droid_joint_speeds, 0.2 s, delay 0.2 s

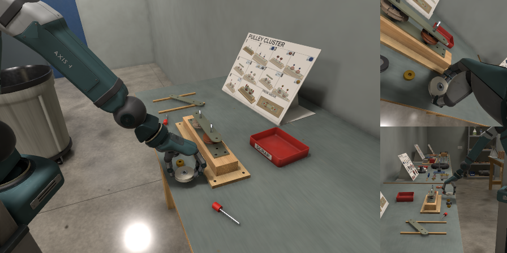R joints 76 15 131 -3 0, 189 -448 42, 0 0 -100, 24 -97 0, 50, tips 15 11 124, 21 77 126, 4 76 125. Torso joints 580. Base. Camera -323 -593 505, 84 20 -51, 19 -98 -7

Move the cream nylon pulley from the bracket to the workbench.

[0.00, 0.02, 0.00, -0.02, 0.00, 0.63, 0.007, 0.003, -0.001, 0.000, 0.000, 0.000, 0.000, 0.000, 0.000, 0.000, 0.000, 0.000, 0.00]
